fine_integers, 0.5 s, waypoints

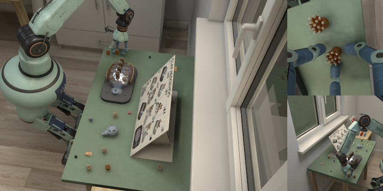R 285 302 21, -18 -18 -97, 68 69 -25, 36, tips 0 -26 146, 22 13 146, -22 13 146. Base. Camera 583 -963 1210, -7 62 -78, 99 13 2
28510,30242,2108,-11517,-27934,3611,3573,0,-2579,14611,2236,1314,14613,-2237,1299,14631,0,0,0

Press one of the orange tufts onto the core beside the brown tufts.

28513,30238,1749,-11525,-27949,3574,2602,0,-2011,14702,1804,1053,14681,-1733,1026,14644,-3,-2,0
